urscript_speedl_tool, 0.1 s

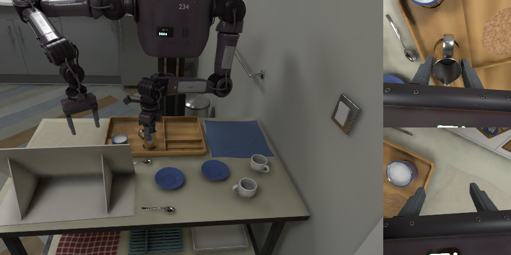R -353 621 829, 11 99 -13, -81 1 -59, 78. L -122 678 888, 0 100 0, 23 0 97, 48. Base. Camera 758, 4 58 81, 100 -7 0

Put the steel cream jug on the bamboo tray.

speedl(in_tool([0.000, 0.000, 0.000, 0.00, 0.00, 0.00]), a=5) # right
rq_move(75) # right
speedl(in_tool([0.009, 0.001, 0.025, 0.00, 0.00, 0.00]), a=5) # left
rq_move(158) # left
set_base([0.000, 0.000, 0.00])
